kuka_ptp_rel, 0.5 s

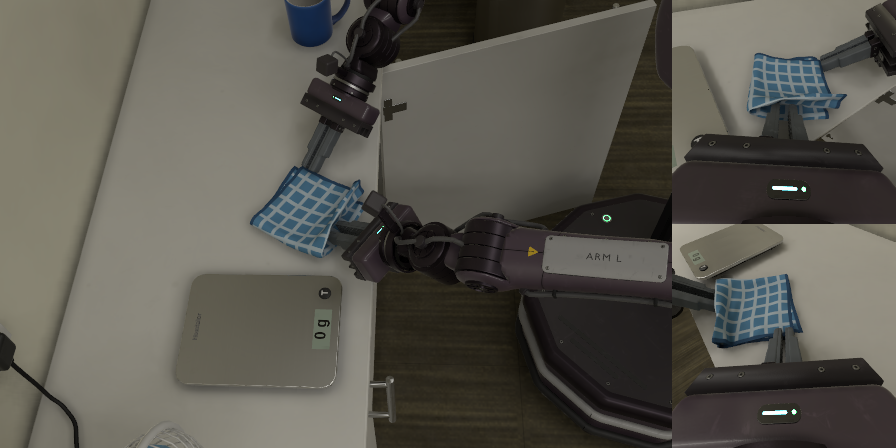R joints 47 99 -91 111 9 -3 -98, 482 -437 746, 81 16 -57, 19 -98 0, 4. L joints 69 -9 -95 52 -22 8 -115, 538 -308 747, 15 -83 -54, -98 -18 0, 12. Torso joints 586. Camera 898 213 1734, -31 -45 -84, -75 66 -8

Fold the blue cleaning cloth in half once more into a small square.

R: PTP_REL {A1 0.37, A2 2.11, A3 1.23, A4 1.93, A5 -1.67, A6 0.05, A7 0.27}
R: GRIP(9.0)
L: PTP_REL {A1 0.02, A2 0.13, A3 0.03, A4 0.26, A5 0.01, A6 -0.12, A7 0.02}
